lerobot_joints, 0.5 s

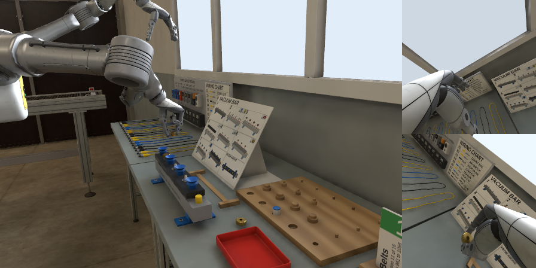R joints 63 67 -83 127 33 -63 83, 602 -204 139, 0 0 -100, 99 15 0, 12, tips 15 31 134, 17 70 136, 7 49 68, -11 46 60. L joints 110 37 -67 70 -103 90 -123, 674 -29 506, 0 0 -100, -100 0 0, 104, tips 9 10 133, 25 -112 135, 6 -113 135, -11 -113 131. Torso joints 764. Camera 85 -1242 415, 51 82 -24, 84 -54 -5
{"right_j1.pos": 63.2, "right_j2.pos": 66.6, "right_j3.pos": -83.0, "right_j4.pos": 126.9, "right_j5.pos": 33.5, "right_j6.pos": -62.7, "right_j7.pos": 82.6, "right_grip.pos": 11, "right_thumb_x.pos": 15.4, "right_thumb_y.pos": 31.4, "right_thumb_z.pos": 134.0, "right_index_x.pos": 16.6, "right_index_y.pos": 69.7, "right_index_z.pos": 135.6, "right_middle_x.pos": 6.9, "right_middle_y.pos": 48.7, "right_middle_z.pos": 67.6, "right_ring_x.pos": -11.1, "right_ring_y.pos": 46.4, "right_ring_z.pos": 60.1, "left_j1.pos": 110.4, "left_j2.pos": 36.5, "left_j3.pos": -66.9, "left_j4.pos": 70.3, "left_j5.pos": -102.5, "left_j6.pos": 89.7, "left_j7.pos": -123.0, "left_grip.pos": 100, "left_thumb_x.pos": 8.8, "left_thumb_y.pos": 9.9, "left_thumb_z.pos": 133.1, "left_index_x.pos": 24.9, "left_index_y.pos": -112.5, "left_index_z.pos": 134.8, "left_middle_x.pos": 6.5, "left_middle_y.pos": -112.6, "left_middle_z.pos": 135.3, "left_ring_x.pos": -11.4, "left_ring_y.pos": -113.2, "left_ring_z.pos": 131.3, "t1.pos": 764.2}

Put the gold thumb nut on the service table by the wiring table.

{"right_j1.pos": 63.8, "right_j2.pos": 50.9, "right_j3.pos": -84.1, "right_j4.pos": 116.9, "right_j5.pos": 30.2, "right_j6.pos": -70.6, "right_j7.pos": 89.9, "right_grip.pos": 0, "right_thumb_x.pos": 15.4, "right_thumb_y.pos": 42.3, "right_thumb_z.pos": 131.1, "right_index_x.pos": 18.2, "right_index_y.pos": 58.0, "right_index_z.pos": 132.4, "right_middle_x.pos": 6.9, "right_middle_y.pos": 48.9, "right_middle_z.pos": 68.3, "right_ring_x.pos": -11.1, "right_ring_y.pos": 46.4, "right_ring_z.pos": 59.8, "left_j1.pos": 110.2, "left_j2.pos": 36.5, "left_j3.pos": -67.0, "left_j4.pos": 70.8, "left_j5.pos": -102.7, "left_j6.pos": 89.5, "left_j7.pos": -122.6, "left_grip.pos": 100, "left_thumb_x.pos": 8.8, "left_thumb_y.pos": 9.9, "left_thumb_z.pos": 133.1, "left_index_x.pos": 24.9, "left_index_y.pos": -112.5, "left_index_z.pos": 134.8, "left_middle_x.pos": 6.5, "left_middle_y.pos": -112.6, "left_middle_z.pos": 135.3, "left_ring_x.pos": -11.4, "left_ring_y.pos": -113.2, "left_ring_z.pos": 131.3, "t1.pos": 768.2}
